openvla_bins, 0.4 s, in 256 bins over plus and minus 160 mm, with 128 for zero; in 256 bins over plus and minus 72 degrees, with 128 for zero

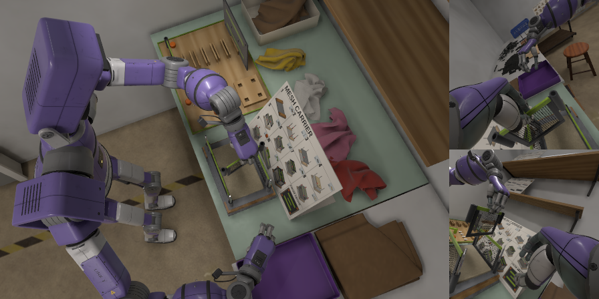R 110 264 1156, 14 -21 97, 52 -81 -26, 34, tips 15 23 124, 24 71 125, 6 71 125, -10 40 66. L 57 25 1178, 8 35 93, -51 -79 34, 0, tips 15 -40 123, 22 -53 125, 5 -52 125, -10 -44 55. Base. Camera 1414, -5 -35 -94

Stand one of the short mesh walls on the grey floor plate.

128 128 128 128 128 128 89 128 128 128 128 128 128 128 128 128 128 128 128 141 174 130 126 132 141 0 128 128 128 128 128 128 128 128 128 128 128 128 128 128 128
